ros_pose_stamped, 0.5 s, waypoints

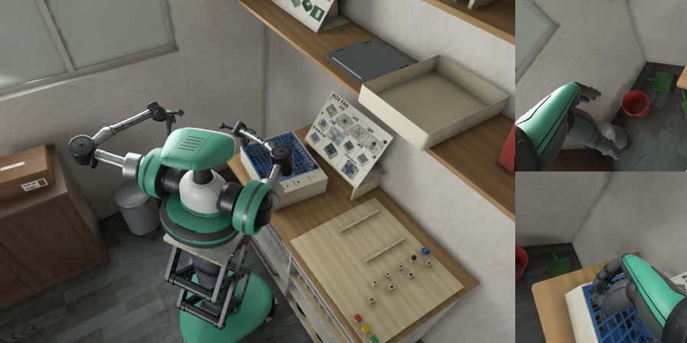R 584 117 926, 1 1 -100, 100 6 1, 11, tips 14 32 124, 24 57 126, 6 59 125, -10 43 56, -22 42 51. L 365 405 1096, 0 0 -100, -91 -42 0, 96, tips 15 12 123, 21 -106 124, 4 -106 125, -13 -107 122, -28 -104 102. Base. Camera -663 -551 2271, 60 29 -74, 43 -90 -1
right_pose: {position: {x: 0.5839, y: 0.1169, z: 0.9260}, orientation: {x: -0.684, y: -0.729, z: -0.008, w: 0.000}}
right_gripper: {position: 0.0113}
right_thumb: {thumb_x: 0.0137, thumb_y: 0.0317, thumb_z: 0.1243}
right_index: {index_x: 0.0240, index_y: 0.0572, index_z: 0.1256}
right_middle: {middle_x: 0.0064, middle_y: 0.0589, middle_z: 0.1251}
right_ring: {ring_x: -0.0101, ring_y: 0.0427, ring_z: 0.0557}
right_little: {little_x: -0.0219, little_y: 0.0420, little_z: 0.0508}
left_pose: {position: {x: 0.3654, y: 0.4050, z: 1.0955}, orientation: {x: -0.844, y: 0.536, z: 0.000, w: 0.001}}
left_gripper: {position: 0.0960}
left_thumb: {thumb_x: 0.0151, thumb_y: 0.0120, thumb_z: 0.1231}
left_index: {index_x: 0.0211, index_y: -0.1057, index_z: 0.1242}
left_middle: {middle_x: 0.0040, middle_y: -0.1062, middle_z: 0.1253}
left_ring: {ring_x: -0.0125, ring_y: -0.1069, ring_z: 0.1215}
left_little: {little_x: -0.0281, little_y: -0.1044, little_z: 0.1022}
base: {forward: 0.0000, left: 0.0000, turn_left: 0.000}

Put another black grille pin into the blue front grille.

right_pose: {position: {x: 0.5843, y: 0.1173, z: 0.9196}, orientation: {x: -0.684, y: -0.729, z: -0.008, w: 0.000}}
right_gripper: {position: 0.0000}
right_thumb: {thumb_x: 0.0187, thumb_y: 0.0467, thumb_z: 0.1193}
right_index: {index_x: 0.0215, index_y: 0.0457, index_z: 0.1209}
right_middle: {middle_x: 0.0063, middle_y: 0.0557, middle_z: 0.1236}
right_ring: {ring_x: -0.0106, ring_y: 0.0422, ring_z: 0.0560}
right_little: {little_x: -0.0213, little_y: 0.0411, little_z: 0.0514}
left_pose: {position: {x: 0.3653, y: 0.4048, z: 1.0956}, orientation: {x: -0.844, y: 0.536, z: 0.000, w: 0.002}}
base: {forward: -0.0001, left: 0.0000, turn_left: -0.001}
